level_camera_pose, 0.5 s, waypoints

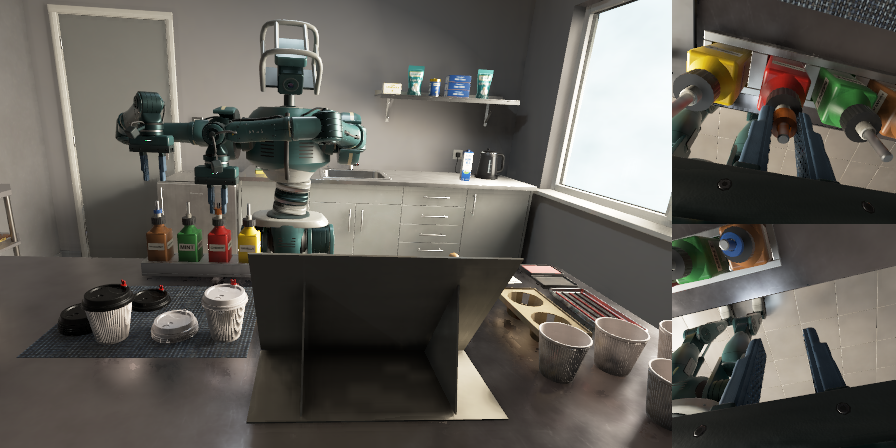R -528 205 1150, 0 100 0, -100 0 -7, 36. L -321 276 1075, 0 100 0, -100 0 -6, 20. Base. Camera 467, 1 27 96, 100 -5 0
R368551537500600500400500493036 L420569519500600500400500494020 B500500500

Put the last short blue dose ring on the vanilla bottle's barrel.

L420568519500600500400500494038
